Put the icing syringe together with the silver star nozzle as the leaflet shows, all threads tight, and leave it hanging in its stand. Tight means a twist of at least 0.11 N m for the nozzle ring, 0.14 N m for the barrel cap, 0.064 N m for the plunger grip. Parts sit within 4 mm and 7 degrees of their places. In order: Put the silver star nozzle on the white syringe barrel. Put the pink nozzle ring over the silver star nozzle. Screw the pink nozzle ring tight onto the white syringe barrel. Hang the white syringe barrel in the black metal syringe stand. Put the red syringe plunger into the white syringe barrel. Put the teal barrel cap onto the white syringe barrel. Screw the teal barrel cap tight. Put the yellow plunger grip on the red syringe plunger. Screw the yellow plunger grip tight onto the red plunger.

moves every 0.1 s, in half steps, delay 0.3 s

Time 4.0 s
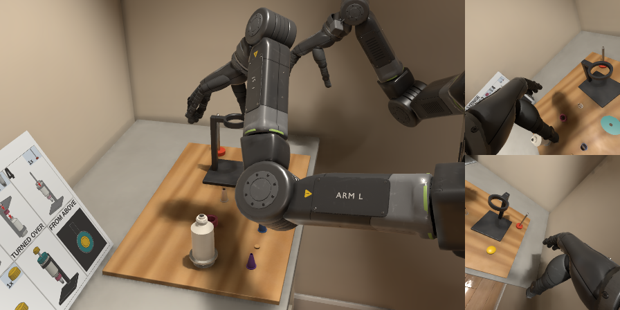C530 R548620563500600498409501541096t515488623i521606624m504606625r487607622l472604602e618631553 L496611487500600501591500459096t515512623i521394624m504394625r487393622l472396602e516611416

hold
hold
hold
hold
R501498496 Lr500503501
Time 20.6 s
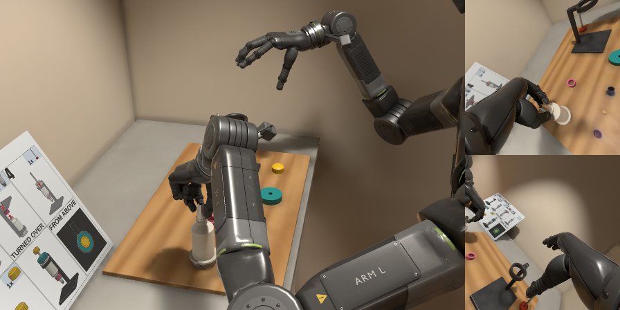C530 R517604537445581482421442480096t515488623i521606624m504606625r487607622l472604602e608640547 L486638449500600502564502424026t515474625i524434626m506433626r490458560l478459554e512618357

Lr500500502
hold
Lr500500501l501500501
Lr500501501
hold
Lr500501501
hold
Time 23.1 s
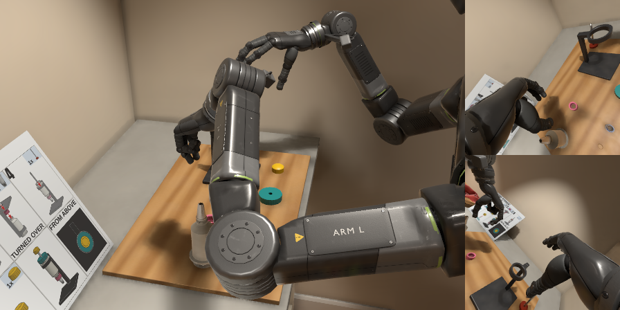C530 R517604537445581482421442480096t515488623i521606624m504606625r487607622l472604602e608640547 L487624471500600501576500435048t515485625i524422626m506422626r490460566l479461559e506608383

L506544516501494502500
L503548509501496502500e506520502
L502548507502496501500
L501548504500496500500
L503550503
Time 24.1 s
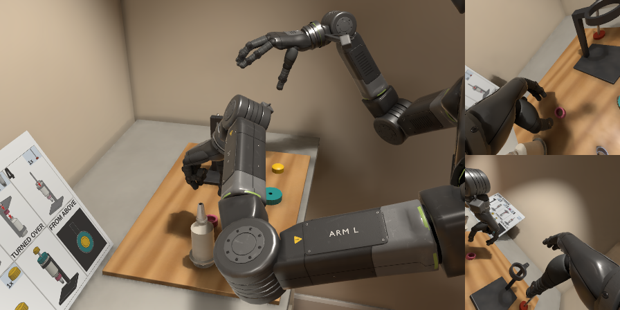C530 R517604537445581482421442480096t515488623i521606624m504606625r487607622l472604602e608640547 L488648479500600500582500443048t515485625i524422626m506422626r490460566l479461559e509619389

L501536498
L501526496
L501516496
hold
hold
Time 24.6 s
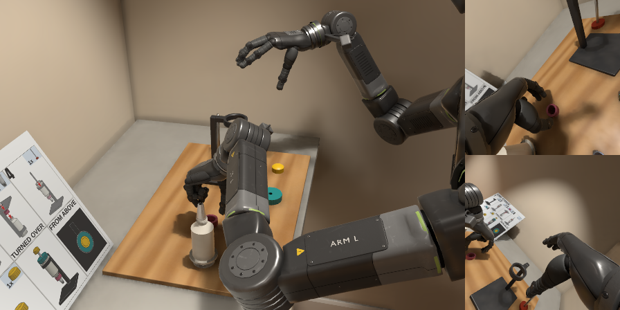C530 R517604537445581482421442480096t515488623i521606624m504606625r487607622l472604602e608640547 L488659479500600500582500443048t515485625i524422626m506422626r490460566l479461559e511625388

hold
L501500498
L501504498
L501510498e499500498
L501512498
L501512498
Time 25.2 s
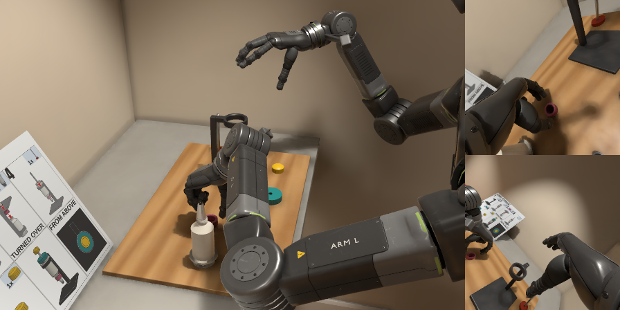C530 R517604537445581482421442480096t515488623i521606624m504606625r487607622l472604602e608640547 L488660479500600501582500443048t515485625i524422626m506422626r490460566l479461559e511626387

L503514497
L503514497
L503514497
L502512499
L501510498
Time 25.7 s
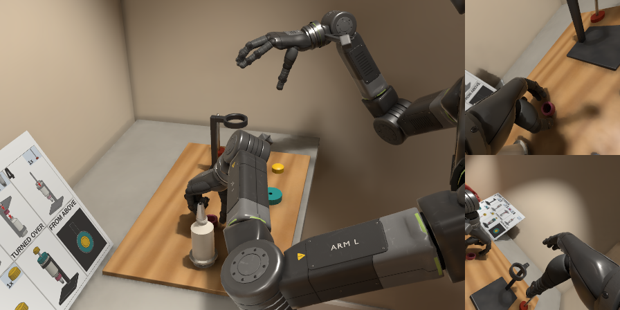C530 R517604537445581482421442480096t515488623i521606624m504606625r487607622l472604602e608640547 L488664479500600500582500443048t515485625i524422626m506422626r490460566l479461559e512627387

L501508498
hold
L502502499
hold
hold
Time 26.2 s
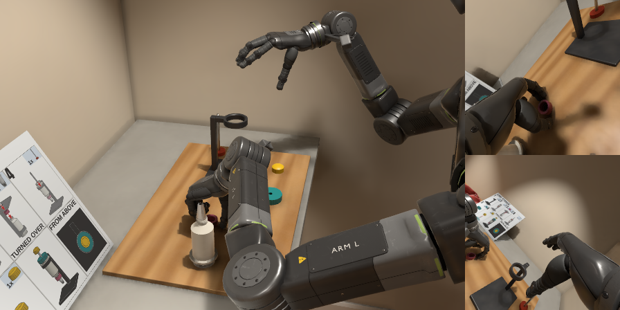C530 R517604537445581482421442480096t515488623i521606624m504606625r487607622l472604602e608640547 L489667479500600500582500443048t515485625i524422626m506422626r490460566l479461559e512628387

hold
Lt501499499
Lt501496500i500503500m500503500
L501496498t501494500i500506500m500505500
L501494498t500495500m500505500
Lt500495500i500506500m500505500
Lt500495500i500506500m500505500
Li500506500m500505500
Lt500495500i500506500m500505500
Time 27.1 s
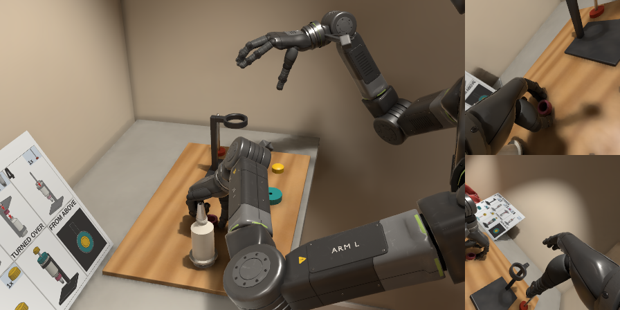C530 R517604537445581482421442480096t515488623i521606624m504606625r487607622l472604602e608640547 L489667479500600500582500443037t515479625i524428626m506427625r490460566l479461559e512628387

Lt500498500i500506500m500506500
Lt500498499i500502499m500501499
Lt500493498i499503499m500502499r500500499
Lt501487497i499503498m500503498r500500497l500500497
Lt501486497i499505499m500505498
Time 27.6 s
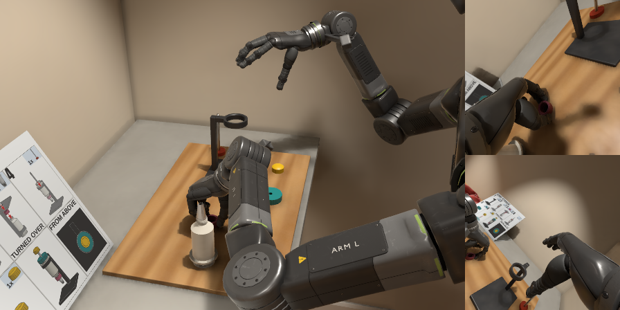C530 R517604537445581482421442480096t515488623i521606624m504606625r487607622l472604602e608640547 L489667480500600501582500443027t515476625i524435626m506433626r490460566l479461559e512628387

Li499506498r500500497
Lt501488497m500506498r500500497l501499498
Rr500499500 Li499507498l501499498
Ri501500500m501500500r500480501l501492504 Lr500500497l501499498
Ri502500500m502500500r501448487l503463506 Ll500500498
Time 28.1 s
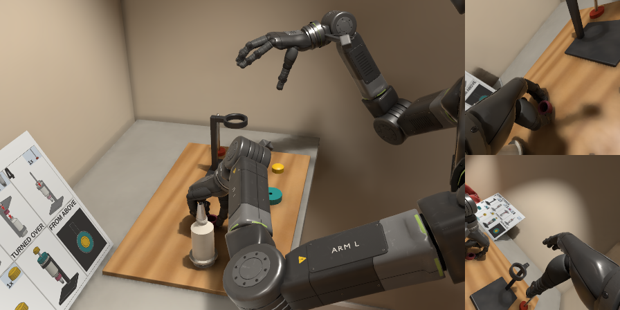C530 R517604537445581482421442480096t515488623i521606624m504606625r487607622l472604602e608640547 L489667480500600501582500443026t515474624i524434625m506432625r490460562l479461556e512628387

Rr502437457l507439486 Lr500499497l500500498
Ri502500500r502457447l506446460
Rr502485460l505473455 Lr500499498l500499498
Rr501499486l501496473
Rr500500498l500500491
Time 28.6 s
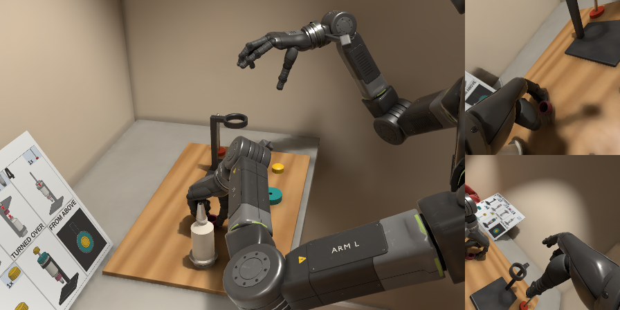C530 R517604537445581482421442480096t515488623i523605624m506606625r489545595l476552601e608640547 L489667480500600501582500443026t515474624i524435625m506432625r490459558l479460553e512628387

Rt500502501i500494501m500497500r500500497l500500495 L501496496r499499499l500499499
R500494494498498501500t500508501i500489501m500492500 L501486496
R501492490496496501500t500511501i500486501m500488500 L501472498
R500490485493496502500t500512501i500488500m500488500 L501458498
R499490483491496502500t500512500i500489500m500488500 L501448496502498499500
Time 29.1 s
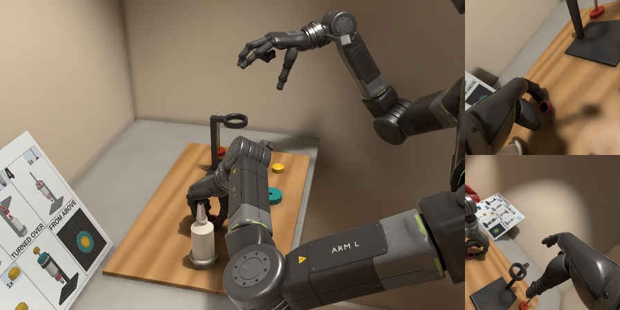C530 R517604537445581482421442480096t515489623i524602625m506605625r490540568l479539561e608640547 L489667479500600500582500443026t515474624i524435625m506432625r490458557l478458551e512628387

R498490480489494503500t500512500i500489500m500488500 L501438496503498497500
R498490479489494503500t500512500i500496500m500488500 L504434495504498495500e487468502
R498490479489494503500t500505500i500495500m500495500 L503434497504498495500e489466503
R498488479488494505500t500504500m501496500 L501432496504496493500
R498488479488494505500t500501500i500499500m500499500 L503432497507496490500
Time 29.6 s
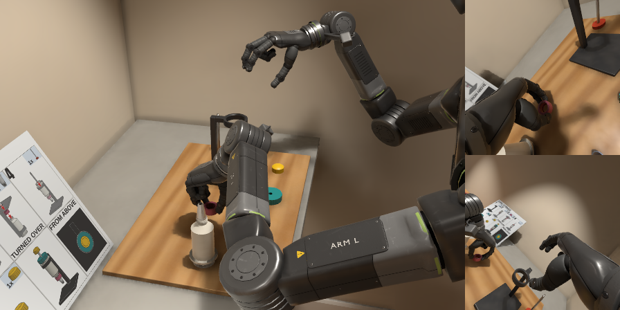C530 R517602533444579473423439481061t515508624i524582626m506585625r490540566l479539560e606641546 L489654479501600502583500444026t515474624i524435625m506432625r490458556l478458551e510623387

R497490476489492503500t500506500i500497500m500496500r500501498l500501498 L506430495510494488500
R496490478489492503500t500499500i500499500m500499500r500501500l501500500 L506432494510492486500
R496490478489494503500t500504500i500497500m500497500l501500500 L506430494513492483500
R498492479489494503500t500499500i500501500m500501500r500500501l500500501 L508436494517492480500
R499492477489494503500 L509442492517490478500
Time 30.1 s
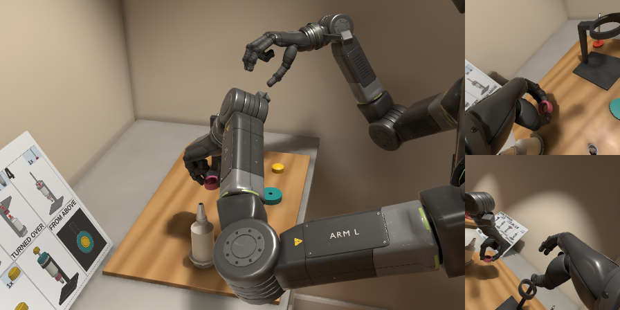C530 R516599527444574462426435483049t515515625i524579626m506579625r490540565l478539559e603643543 L490637479509599509585497447026t515474624i524435625m506432625r490458556l478458551e508616388

R497492476488494505500e485514481 L508452494517488478500
R495492475486494504500 L506458494517488478500
R495492475487492502500 L506466494517490478500
R496492478489492503500 L507470492517490478500e500502487
R494492477489494503500 L507474492517488478500
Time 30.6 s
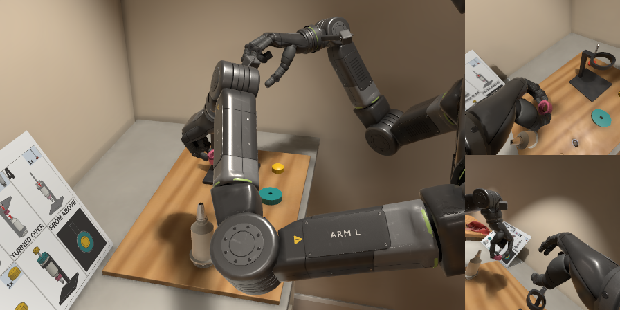C530 R515597522444567451429431486050t515514625i524579626m506579625r490540566l478539560e600646539 L492622479525594524588488454026t515474624i524435625m506432625r490458556l478458551e507614387

R495494475489494503500 L505474491517488480500
R495494475489494503500 L504476493517490478500
R495494475489494503500 L505480491517490478500
R495494475488494505500 L505482491517490478500
R495494475488494505500 L505484491519490479500
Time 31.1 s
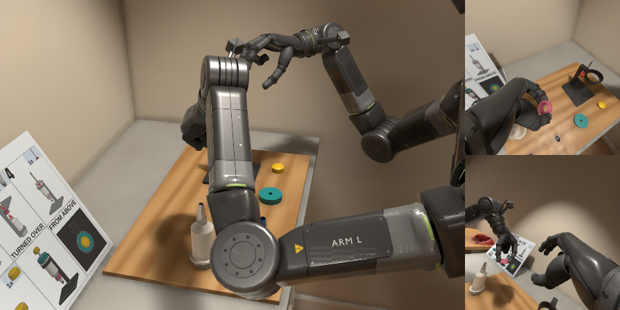C530 R513596516446560441431428490050t515514625i524579626m506579625r490540566l478539560e598648535 L494615478539582541589478460026t515474624i524435625m506432625r490458556l478458551e507616385

R495494475489494503500 L504484493519488479500
R495496474487492502500 L505486491517488478500
R495496474487492502500 L504486493517490478500
R493498475489494503500 L504488493517490478500
R493498475488494505500 L505488491517490478500
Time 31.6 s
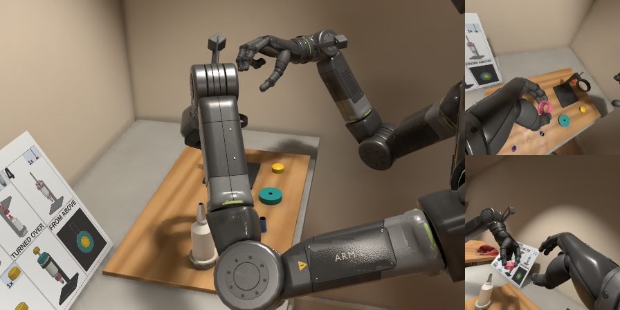C530 R511594509448552432434425494050t515514625i524579626m506580625r490540566l478539560e595651530 L495610477549566557587466464026t515474624i524435625m506432625r490458556l478458551e509621381

R495498475488494505500 L505488491517490480500
R494496473489494503500 L507490492517490480500
R494498473489494503500 L507490492517488478500
R492500470489494503500 L505490491517488478500
R494502473489494503500 L505490491517490478500
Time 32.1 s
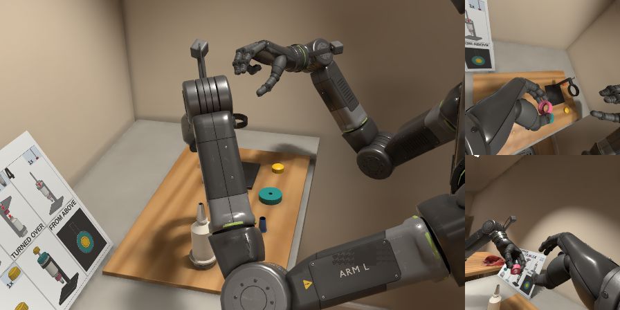C530 R510594503451542424436423498050t515514625i524579626m506580625r490540566l478539560e593654524 L496607475554546570583455466026t515474624i524435625m506432625r490458556l478458551e512627378

R492502472488494505500e498512479 L504492493517490478500t502489498r500499499
R492504472488494505500e503508490 L506492494517490478500
R490504472489494503500e503508490 L506492494519488479500
R490504472489494503500e504506493 L506492494519488479500
R492506470489494503500e507506496 L506492494517490480500
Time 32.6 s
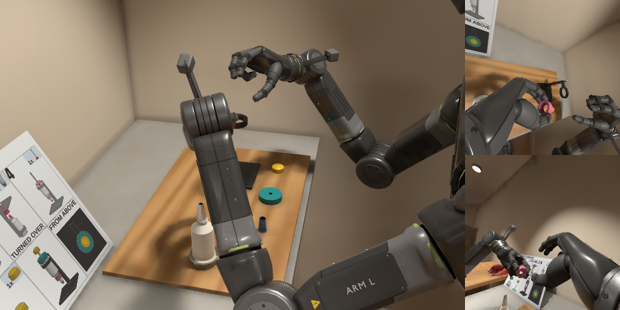C530 R507594495454532417439421503050t515514625i524579626m506580625r490540566l478539560e592657519 L497604474553523581576444466026t515474624i524435625m506433625r490458556l478458551e516635376

R492506472489494503500e510504503 L506492494517490480500
R491506474489494503500e506502502 L506492495517490478500
R491506474491494503500e500504492 L504494495517490478500
R492508477493496502500e500506487 L506494495516490482500
R494508479493496502500e501506490 L506494495513492485500
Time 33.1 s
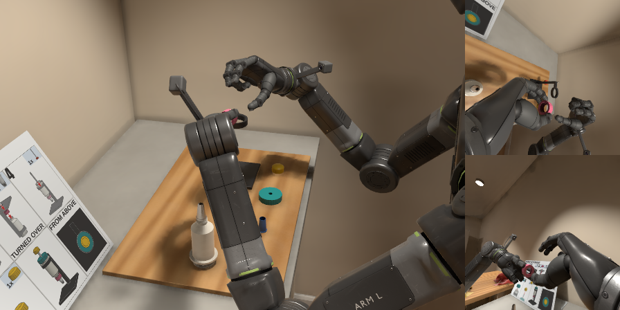C530 R504595488459522412440420508050t515514625i524579626m506580625r490540566l478539560e594658518 L497601473547500588568436464026t516474625i524435625m506433625r490457556l478458551e521643374

R496506484e502502499 L506496495510494488500
R499504489496498501500e503500503 L503498497507496492500
hold
R501498498
hold
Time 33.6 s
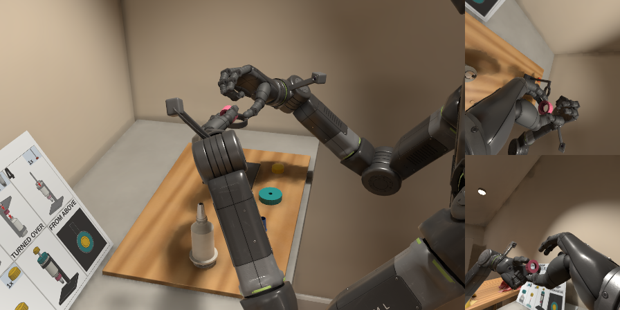C530 R502597483461517409441420510050t515514625i524579626m506580625r490540566l478539560e594659517 L498600472539483591561431461026t516474625i524435625m506433625r490457556l478458551e525648374

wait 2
Lt500488497i499506499
R504498501 L504498501
hold
R504498501 L504498501
hold
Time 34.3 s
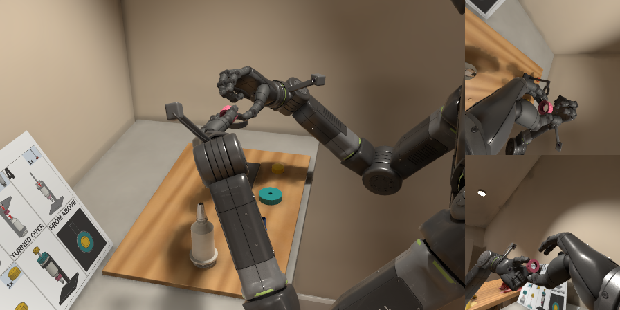C530 R502597482462516409441420511050t515514625i524579626m506580625r490540566l478539560e594659517 L498600472539482591560430461026t516474625i524435625m506433625r490457556l478458551e525648374

hold
R499500496t500503500i500497500m500497500
R498502493i500498500m500498500
R495502488t500508499i500496499m500496499r500500498l501500498
R494504486t500501500i500499500m500499500r499500500l501500500
R493504483t500504500i500497500m500497500r500500499l500500499e498500499
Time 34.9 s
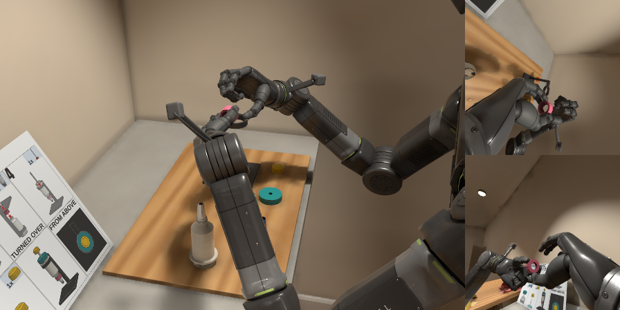C530 R502598482462516409441420511048t515515625i524578626m506578625r490540566l478539560e594659517 L498600472539483591560430461026t515474624i524435626m506433625r490457556l478458551e526648374

R493504481t500498500i500500501m500500501r500500501l500500501e501498504
R493504481e500496506
R495504482i500501500e500498506
R496502484
R496500486
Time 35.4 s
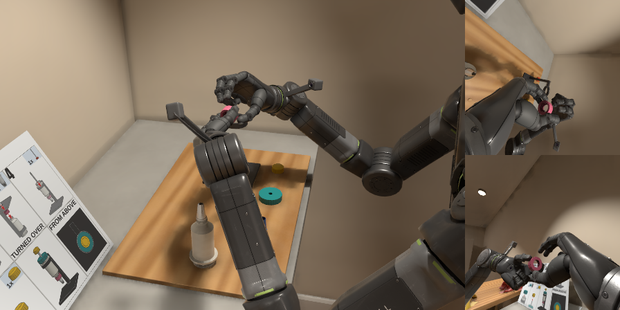C530 R500599478462516409441420511041t515519624i524575626m506575626r490540565l479539559e594659517 L498600472539483591560430461026t515474624i524435626m506433625r490457556l478458551e526648374

R497498491
R500500494
hold
R502498499
hold
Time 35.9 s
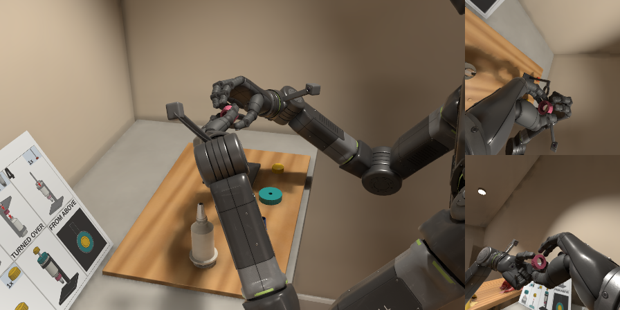C530 R498600475462516409441420511043t515518624i524576626m506576626r490540566l479539560e593659516 L498600472539483591560431461026t515474624i524435626m506433625r490457556l478458551e525648374

hold
Rt500505501i500494500m500494500
hold
Rt500505500i500494500m500494499
Rt500506500i500494500m500494500
Rt500506500i500494500m500494500
Ri500499500m500495500
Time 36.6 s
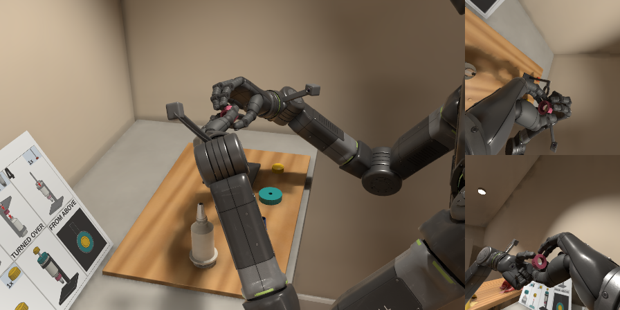C530 R498600475462516409441420511034t515522625i524570626m506571626r490540566l479539560e593659516 L498600472539483591560430461026t515474624i524435626m506433625r490457556l478458551e525648374

Rt500503499i500497499m500499499
Rt500508498i499495499m500497499r500500499l500500499
Rt501513497i499492498m500495498r500500497l500500497
Rt501512497l501500497
Rt501512497i499492498m500495498r500500497
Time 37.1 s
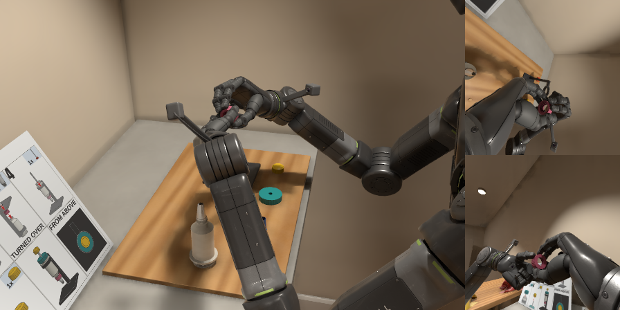C530 R498600475462516409441420511028t515525625i524568626m506566626r490540566l479539559e593659516 L498600472539483591560430461026t515474624i524435626m506433625r490457556l478458551e525648374

Rr500500497l501501498
Rl501500498
Rr500500497l500500498
Rr500500497l500500498
Lt501494499i499503499m500503499
Rr500501498l500501498 Lt500499500i500501500m500501500
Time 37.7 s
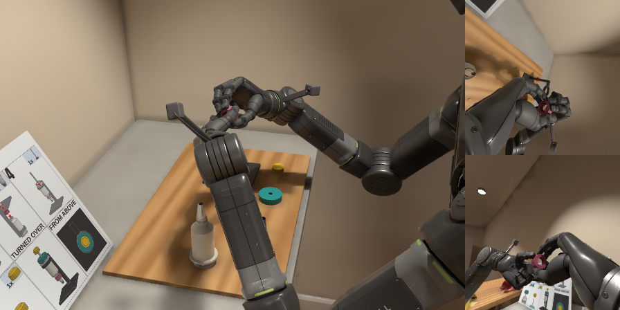C530 R498600475462516409441420511026t515526624i524567626m506566625r490540560l479540555e593659516 L498600472539483591560430461026t515474624i524435626m506433625r490457556l478458551e525648374

Lt500501500i500499500m500499500
Lt500501500i500498500m500498500
Rt502511497r499501499l500501499 Lt500502500i500497500m500498500
Lt500503500i500497500m500497500
Lt500508500i500491500m500492500r500501504l501502502
Rr500501499 Li500491500r500501503l500501503
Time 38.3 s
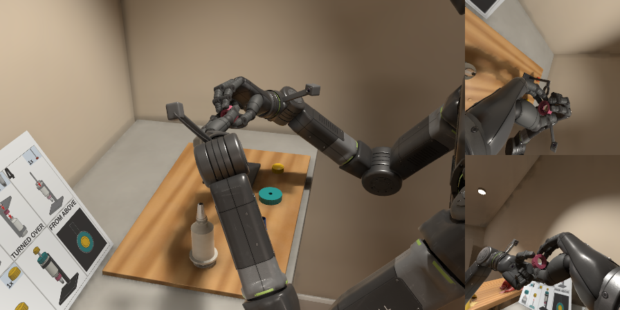C530 R498600475462516409441420511026t515526624i524567626m506565625r490541557l479541552e593659516 L498600472539482591560430461030t515476625i524432626m506430625r490457556l478458551e525648374

Lr500502507l501502506
Lr500501504l500501504
hold
Lr500500502l500500502
Lr500500502
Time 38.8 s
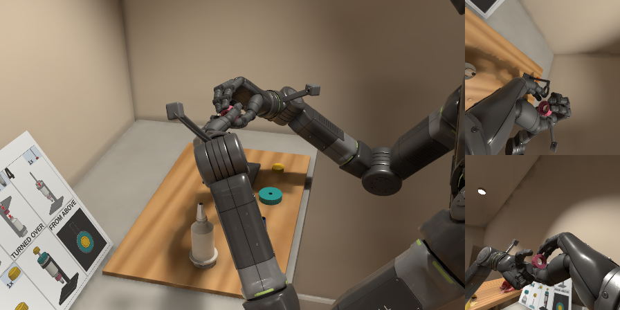C530 R498600475462516409441420511026t515526624i524567626m506565625r490542556l478542551e593659516 L498600472539483591560430461047t515484625i524423626m506423626r490459562l479460556e525648374

Lr500500502
Lr500500502l500500501
hold
Ll501500501
L501498496t500505500i500495500m500495500r500500501
L499500489t500510500i500489500m500489500
L494502479t500511500i500489500m500489500l500501501
L488504469499500502500
L486504464
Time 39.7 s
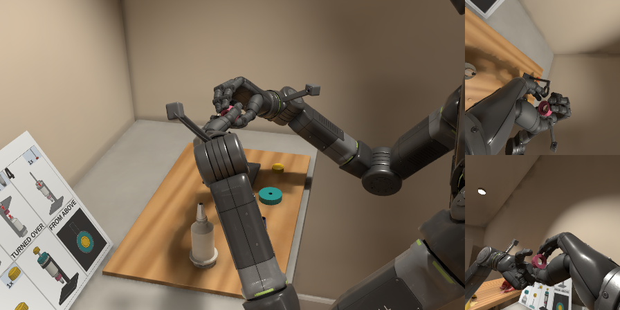C530 R498600475462516409441420511026t515526624i524567626m506565625r490542556l478542551e593659516 L498600471539482591560430461052t515487625i524420626m506420626r490459566l479460559e526648374

L487504460499500504500
L487506459498498506500
L487506460498498508500
R502498499502500501500 L486506462499500510500
R501498498506498500500 L485508460498500512500
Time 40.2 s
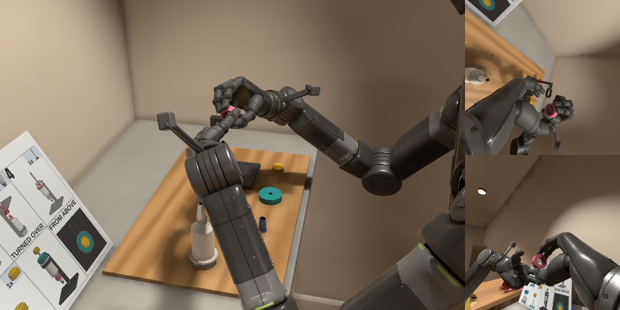C530 R498600475462516409441420511026t515526624i524567626m506565625r490542556l478542551e593659516 L494602463539484591562431462070t515496625i524411626m506411626r490459566l478461560e527649366

R501496498513494500500 L486508458497498511500
R501492498519492499500 L485506460496498513500
R499492496523492499500 L485506460497498518500
R497494495526492497500 L485508460496498520500
R498496493526490497500 L488508463494498519500
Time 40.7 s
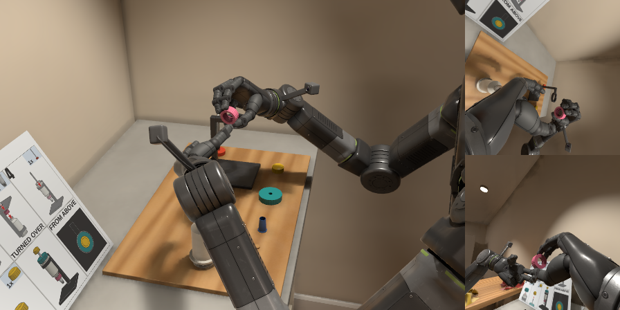C530 R498600474464521409441419505026t515526624i524567626m506565625r490542556l478542551e591656519 L490604452539490592568436464070t515496625i524411626m506411626r490459566l478461560e529648359

R498496491525490499500 L490506465494498519500
R498498491525490499500 L491506468496496520500
R497498491526490497500 L491510468496496520500
R497498491526490497500 L492512470494498519500
R495498488526490497500 L494514473494498519500
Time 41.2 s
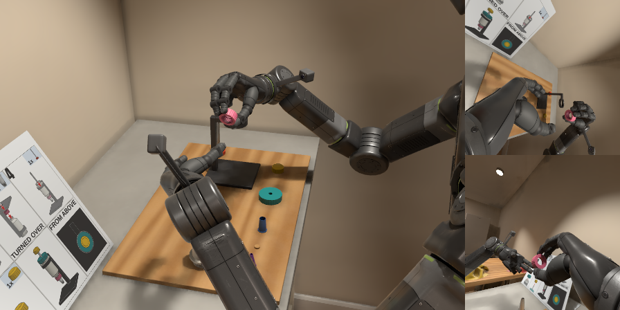C530 R497601472472542414440422481026t515526624i524567626m506565625r490542556l478542551e585647526 L486607443538500593579448468070t515496625i524411626m506411626r490459566l478461560e532648351

R496500486525490499500 L494516477496498520500
R496500486525490499500 L494518477496498520500
R496500484528490498500 L496522480494496521500
R494500484528490498500 L496526480494496521500
R494500484525490499500 L496532484496498520500
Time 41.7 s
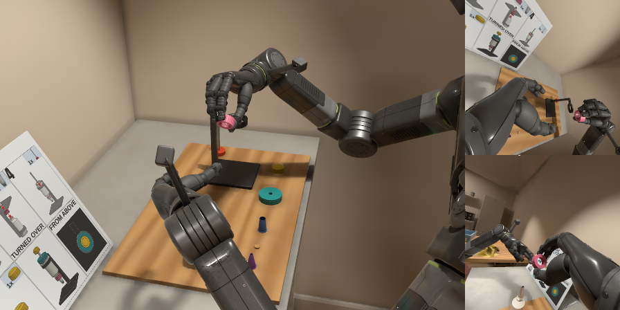C530 R496602469481561423442430459026t515526624i524567626m506565625r490542556l478542551e577637529 L484612435535510593588461471070t515496625i524411626m506411626r490459566l478461560e536649346

R494502484525490499500 L498536487497498518500
R493502483526488497500 L500538492497498518500
R493504483526488497500 L503538497495498517500
R493506483525490499500 L504540501495498517500
R493508481525490499500 L504542501495498515500
